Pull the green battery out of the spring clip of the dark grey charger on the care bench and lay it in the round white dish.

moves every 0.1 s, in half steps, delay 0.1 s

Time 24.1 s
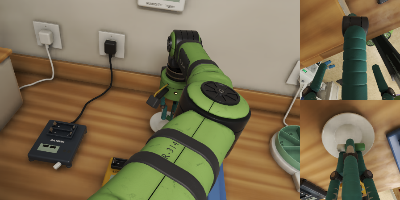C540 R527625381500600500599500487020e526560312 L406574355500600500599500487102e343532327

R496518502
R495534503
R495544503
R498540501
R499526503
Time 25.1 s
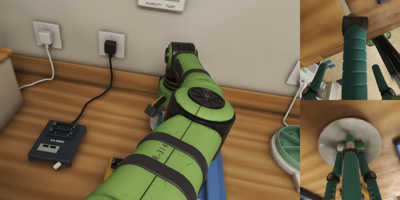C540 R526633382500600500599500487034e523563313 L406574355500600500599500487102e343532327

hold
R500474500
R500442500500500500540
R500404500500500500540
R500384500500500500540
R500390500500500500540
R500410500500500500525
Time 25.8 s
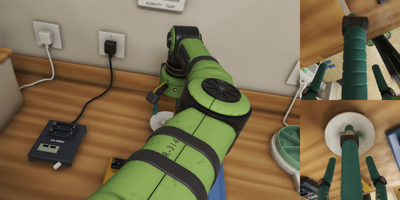C540 R526620382500600500599500487077e527557312 L406574355500600500599500487102e343532327

R499444498
hold
hold
hold
hold
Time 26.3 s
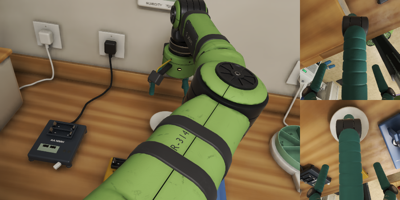C540 R526608382500600500599500487102e528552312 L406574355500600500599500487102e343532327

hold
hold
hold
hold
hold
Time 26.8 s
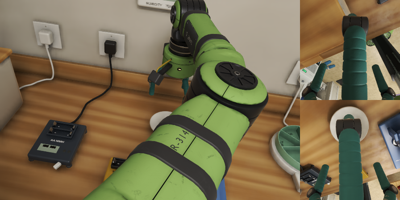C540 R526608382500600500599500487102e528552312 L406574355500600500599500487102e343532327

hold
hold
hold
hold
hold
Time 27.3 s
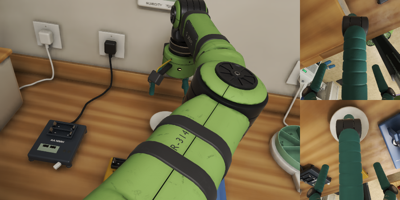C540 R526608382500600500599500487102e528552312 L406574355500600500599500487102e343532327

done
